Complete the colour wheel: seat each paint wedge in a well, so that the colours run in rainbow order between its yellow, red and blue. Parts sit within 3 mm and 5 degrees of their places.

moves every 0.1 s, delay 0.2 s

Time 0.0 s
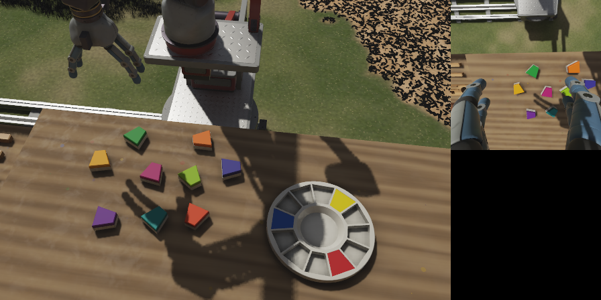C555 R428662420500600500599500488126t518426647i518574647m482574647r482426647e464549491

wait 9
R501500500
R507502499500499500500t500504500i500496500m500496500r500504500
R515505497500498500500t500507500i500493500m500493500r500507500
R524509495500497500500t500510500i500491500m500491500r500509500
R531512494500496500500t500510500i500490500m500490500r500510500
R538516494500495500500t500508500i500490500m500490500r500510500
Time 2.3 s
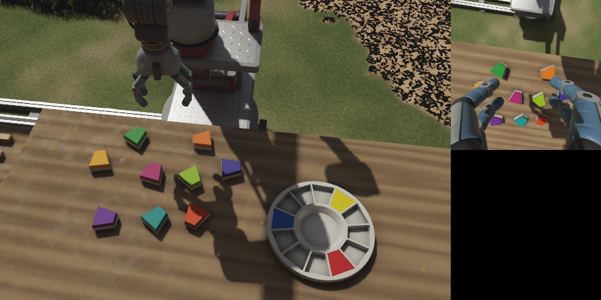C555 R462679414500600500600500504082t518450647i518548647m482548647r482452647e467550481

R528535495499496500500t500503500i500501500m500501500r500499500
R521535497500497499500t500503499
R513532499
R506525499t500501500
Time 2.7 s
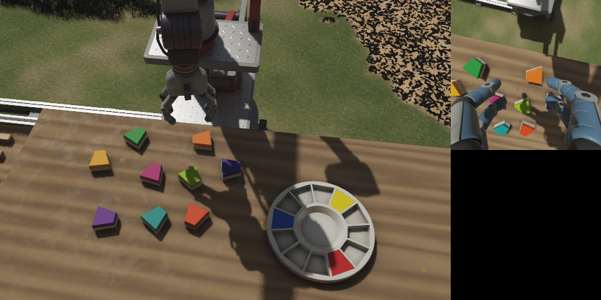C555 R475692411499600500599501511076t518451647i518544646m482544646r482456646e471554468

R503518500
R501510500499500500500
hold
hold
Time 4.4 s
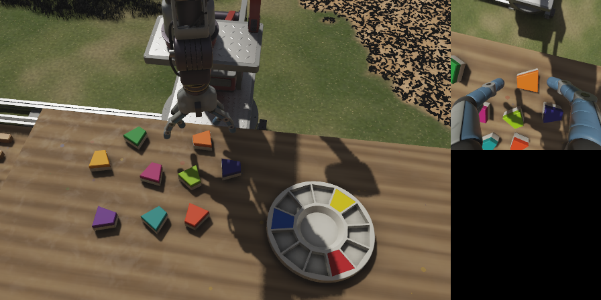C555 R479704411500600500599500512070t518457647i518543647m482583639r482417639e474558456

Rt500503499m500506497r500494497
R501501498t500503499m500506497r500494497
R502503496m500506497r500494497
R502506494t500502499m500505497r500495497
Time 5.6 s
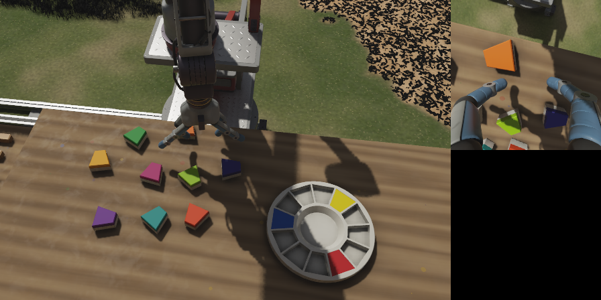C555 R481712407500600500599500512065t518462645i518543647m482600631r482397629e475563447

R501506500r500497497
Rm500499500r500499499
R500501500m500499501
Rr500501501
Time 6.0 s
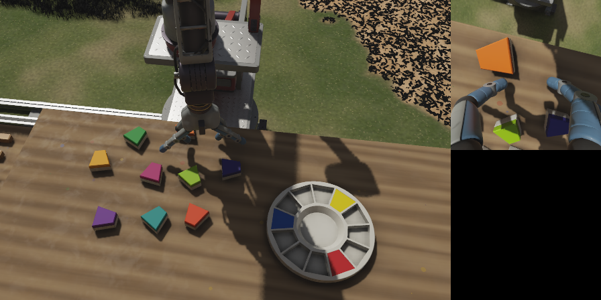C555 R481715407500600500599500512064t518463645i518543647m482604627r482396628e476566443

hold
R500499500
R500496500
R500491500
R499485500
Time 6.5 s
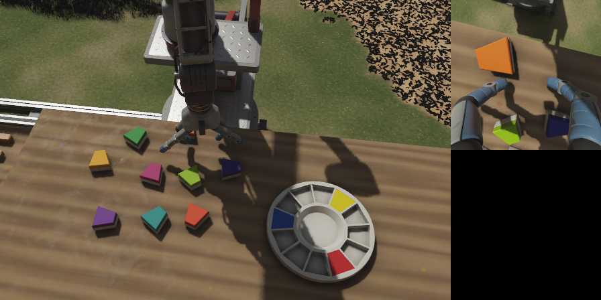C555 R481715407500600500599500512064t518463645i518543647m482604628r482396628e476566443

R497481501
R491481506
R485484511500499500500
R481490514500498500500
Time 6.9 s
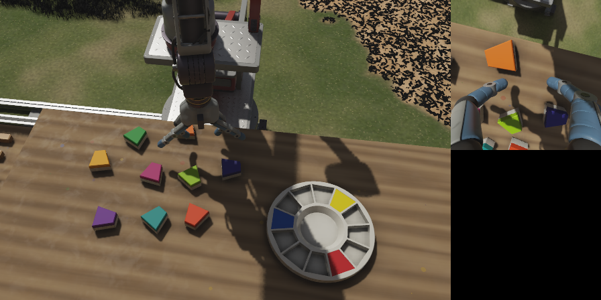C555 R480709407500600500599500512064t518463645i518543647m482603628r482396628e475562448

R480497515501497500500
R481503514
R484506511500498500500
R490508507
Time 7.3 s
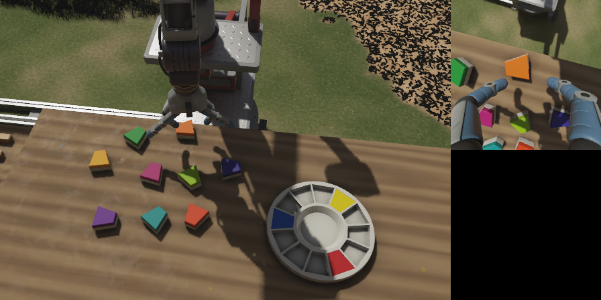C555 R472706413500600500599500515064t518463645i518543647m482603628r482396628e471559455

R495508504
R498505501
R499502501
hold
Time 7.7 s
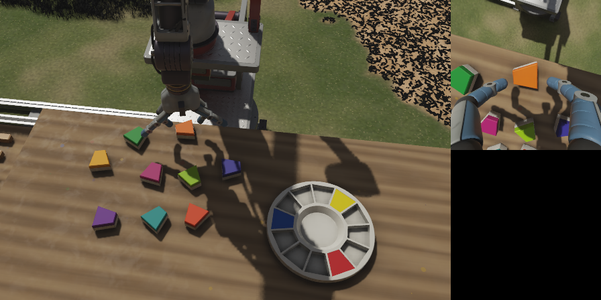C555 R468709415500600500599500516064t518463645i518543647m482603628r482396628e468559454

hold
R500502500
R500505500500499500500
R500508500
R500510501
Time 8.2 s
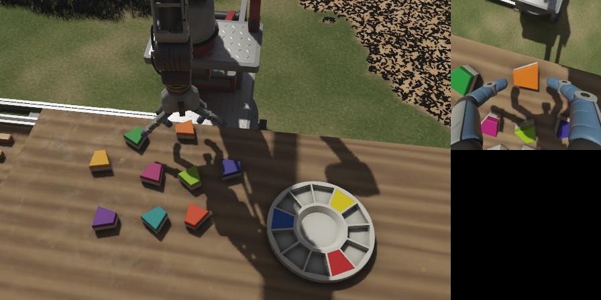C555 R468709416500600500599500516064t518463645i518543647m482603628r482396628e468560453

R499511501
R499510501
R500507500
R500505500
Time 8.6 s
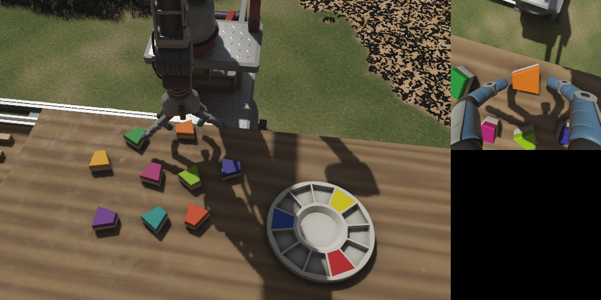C555 R468713416500600500598500517064t518463645i518543647m482603628r482396628e468562449

R500503500
hold
hold
hold
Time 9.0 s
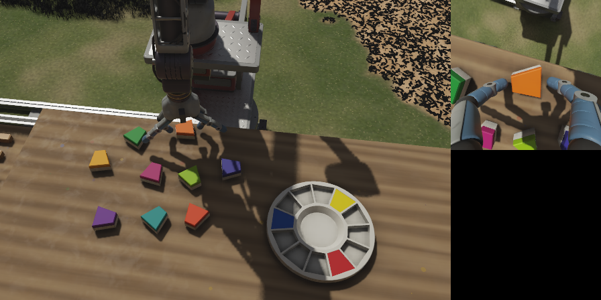C555 R468716416500600500598500517064t518463645i518543647m482603628r482396628e468563446

Rt500510499i500487500
Rt500518499i500488500
Ri500488500
Rt500509499i500489500
Rt500512496i500488499
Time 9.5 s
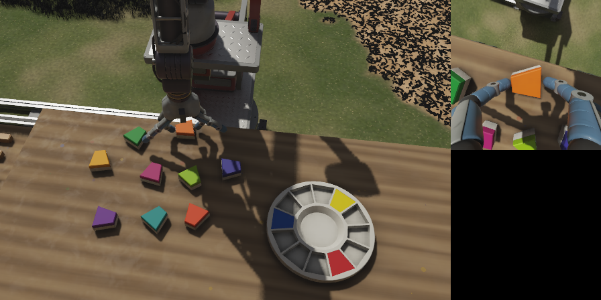C555 R468716416500600500598500517046t518472644i518534647m482603628r482396628e468563446

Rt500513496
Rt500514495
Rt500515495
Rt500515495
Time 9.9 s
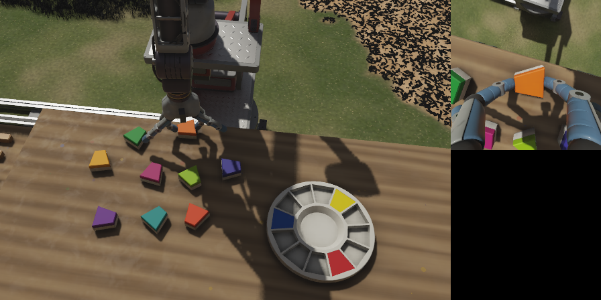C555 R468715416500600500598500517042t518477645i518536648m482603628r482396628e468563446

Rt500514494
hold
hold
R501493500
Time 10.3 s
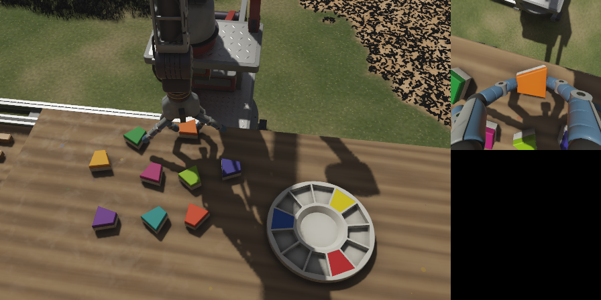C555 R468715416500600500598500517042t518481644i518539648m482603628r482396628e468563446

R502485498
R510477493
R518475486500501500500
R528478478500503500500
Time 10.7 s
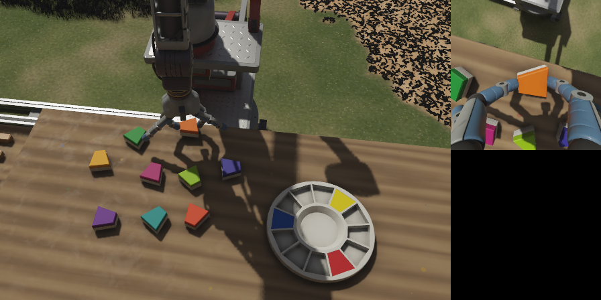C555 R468712416500600500599500517042t518483643i518541649m482603628r482396628e468561449

R535485473500504500500
R539489470500504500500
R539491470500504500500
R540494469500504500500
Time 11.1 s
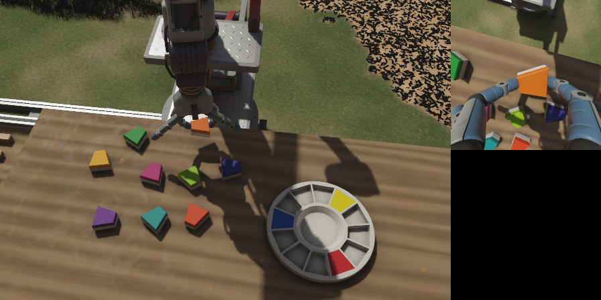C555 R479704408500600500599500514042t518483643i518541649m482603628r482396628e474559454

R540496470500504499500
R540497471500504499500
R539496471500504499500
R540497470500504500500
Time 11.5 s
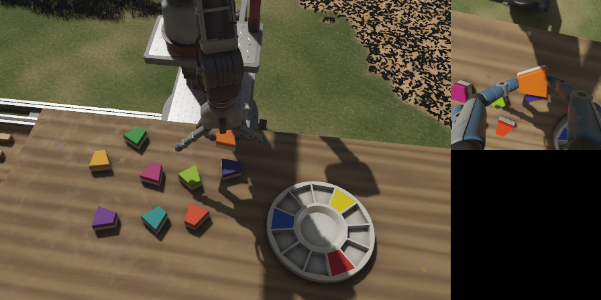C555 R495701395500600500600500508042t518483643i518541649m482603628r482396628e482562450

R539497470500504500500
R540498470500504499500
R540498470499505499500
R540500470499505499500
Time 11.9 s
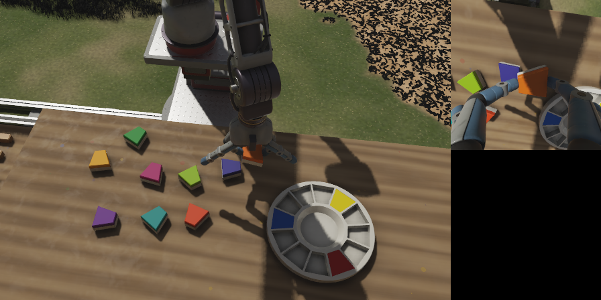C555 R511700383499600501600501502042t518483643i518541649m482603628r482396628e490568443

R540500470500504500500
R540500470500504500500
R540500470500504500500
R540500470499504499500
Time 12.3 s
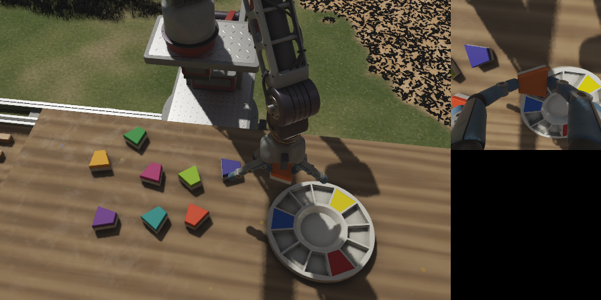C555 R528699371500600500600500496042t518483643i518541649m482603628r482396628e498575436

R539502469499504499500
R540502470500504499500
R540504470500504500500
R540505470500504500500
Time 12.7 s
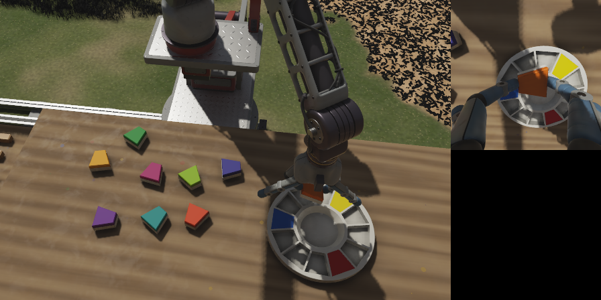C555 R544699358500600500599500490042t518483643i518541649m482603628r482396628e507586429

R539506471499504500500
R533509474499504499500
R528510480499503499500
R518514486
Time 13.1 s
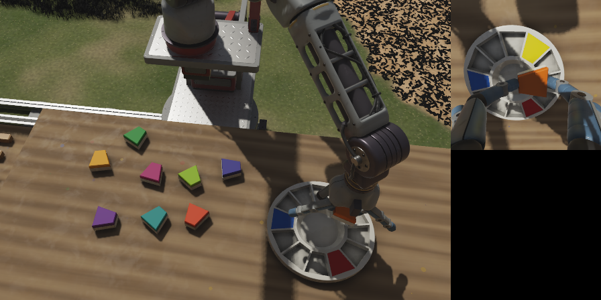C555 R560701346499600501599501484042t518483643i518541649m482603628r482396628e516603421

R510514492
R503509497
hold
R500500500
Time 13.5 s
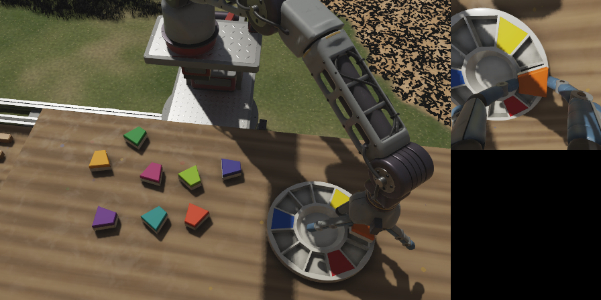C555 R569706340500600500598500481042t518483643i518541649m482603628r482396628e521616416

hold
hold
hold
R500501500500501499500
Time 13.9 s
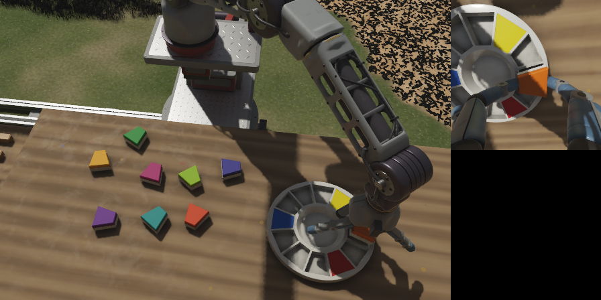C555 R569707339500600500598500481042t518483643i518541649m482603628r482396628e521616416

R499502500500501497500
R498504501500501495500
R498504501499500494500
R499504501499500495500
R499503500499500496500
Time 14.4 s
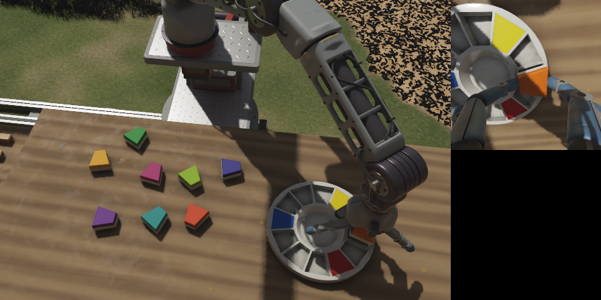C555 R569708339504600500598496480042t518483643i518541649m482603628r482396628e520615416

hold
hold
hold
hold
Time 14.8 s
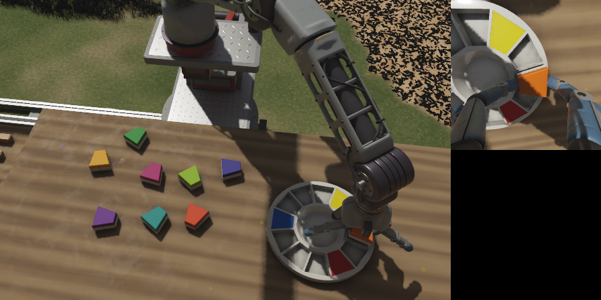C555 R568710340510600499598490480042t518483643i518541649m482603628r482396628e518612416

R500501500
R500502500
R500503500
R500504500
R500505500
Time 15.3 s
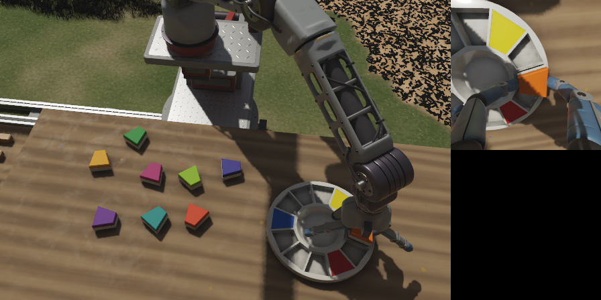C555 R568710340510600499598490480042t518483643i518541649m482603628r482396628e518612416

R500506500
R500505500
R500504500
R500503500
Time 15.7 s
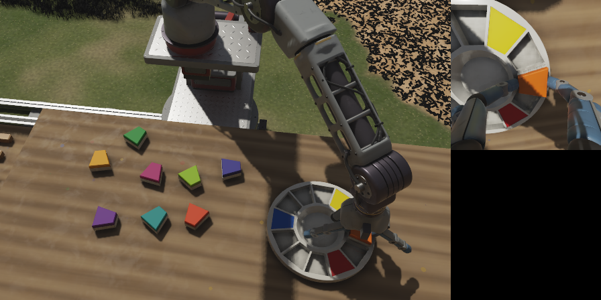C555 R568712340510600499598490480042t518483643i518541649m482603628r482396628e518613416

hold
R500501500
hold
hold
Rt500481502i500513500
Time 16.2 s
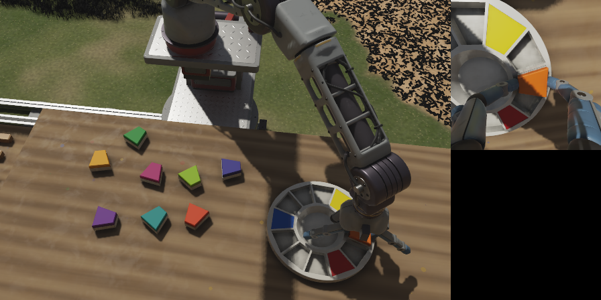C555 R568713340510600499598490480042t518483643i518541649m482603628r482396628e518614416

Rt500477504i500516499
Rt500477503i500516499
Rt500483500i500507498
Rt500496499i500498499
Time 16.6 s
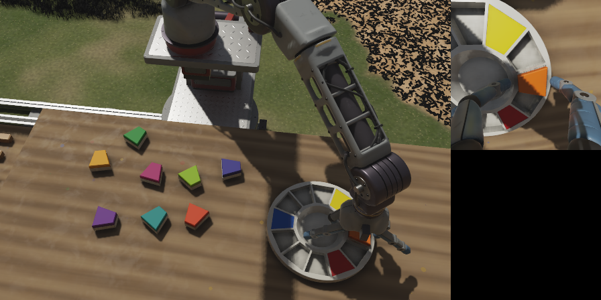C555 R568713340510600499598490480071t518465646i518552649m482603628r482396628e518614416

Rt500504499i500496499
Rt500508499
Rt500504499i500498500
Rt500502499i500499500
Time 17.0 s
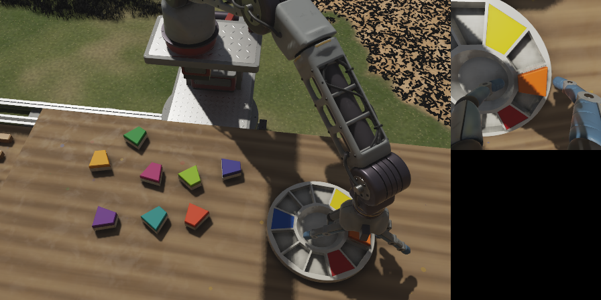C555 R568713340510600499598490480077t518459645i518552647m482603628r482396628e518614416

Rt500502498
Rt500503498
Rt500504498
R500499501t500504498
R500492501
R498484502t500502498
R492477505500499501500t500502499
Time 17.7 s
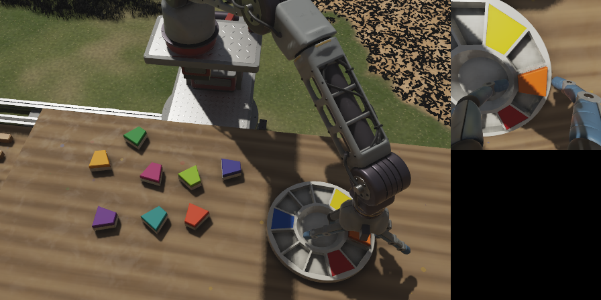C555 R568713340510600499598490480069t518467642i518551647m482603628r482396628e518614416

R483475510501498501500t500501500
R472478517501497501500t500500501
R463484522500496501500t500498501
R459490525500496502500t500498502
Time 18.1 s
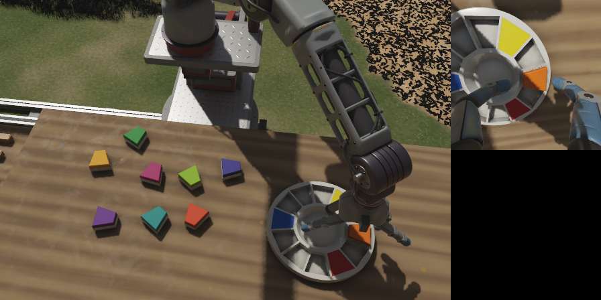C555 R565705342509600499598491482066t518469640i518551647m482603628r482396628e516606418

R459494526500496502500t500497502
R459498526501496502500
R459499526501496502500t500501499
R459501525501496502500t500501499
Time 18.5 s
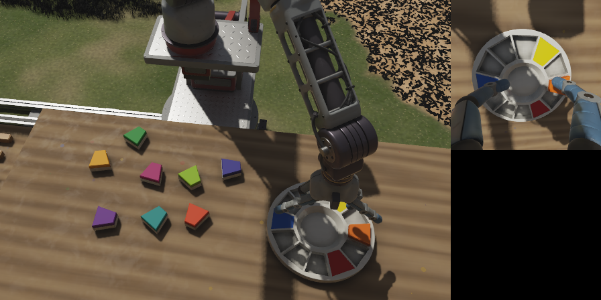C555 R549701352507600499599493487068t518467642i518551647m482603628r482396628e507590425

R459501526500496502500
R459503526500496502500t500499501
R459503526500496502500t500499500
R459504526501495502500t500502499
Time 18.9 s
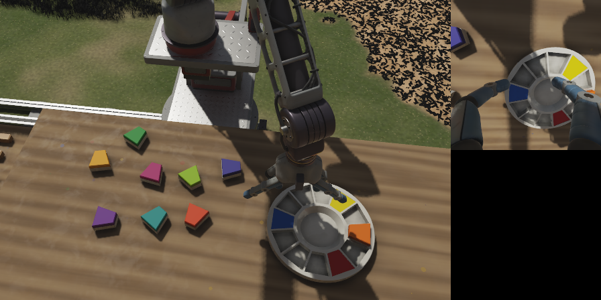C555 R532701362505600500600495493068t518467642i518551647m482603628r482396628e499580431

R459505526501495502500
R459507525500496502500t500501499
R460508524500496502500t500499500
R465509522500497502500t500498501
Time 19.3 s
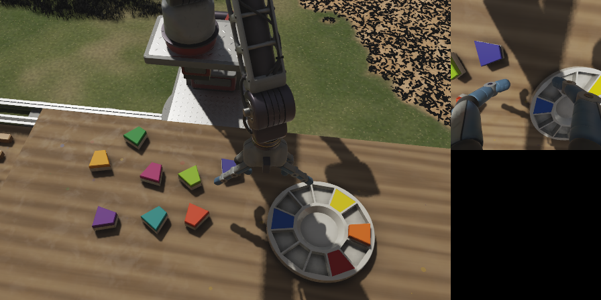C555 R515702373503600500600497499067t518468641i518551647m482603628r482396628e491573436

R471509518500497502500
R480511512t500501500
R488511507t500501499
R495508503
